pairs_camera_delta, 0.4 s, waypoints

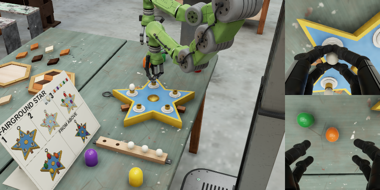R 33 -315 1802, 0 82 57, -34 53 -78, 82, tips 18 -49 147, 18 49 147, -18 49 147, -18 -49 147. L 58 -91 1623, -1 83 56, 61 45 -65, 0, tips 19 4 146, 18 -6 146, -18 -5 146, -18 5 146. Base. Camera 941, 0 -82 -57

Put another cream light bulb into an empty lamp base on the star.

R: position x=+0 y=+0 z=+0 rotation rx=+0.1 ry=+0.0 rz=+0.0 grip=+1 thumb thumb_x=+0 thumb_y=+0 thumb_z=+0 index index_x=+0 index_y=+1 index_z=+0 middle middle_x=+0 middle_y=+1 middle_z=+0 ring ring_x=+0 ring_y=-1 ring_z=+0 | L: position x=+0 y=+0 z=+0 rotation rx=-0.2 ry=+36.8 rz=+25.4 thumb thumb_x=+0 thumb_y=-17 thumb_z=-9 index index_x=+0 index_y=+25 index_z=-14 middle middle_x=+0 middle_y=+24 middle_z=-13 ring ring_x=+0 ring_y=-25 ring_z=-14 | base forward=+0 left=+0 turn_left=+0.0
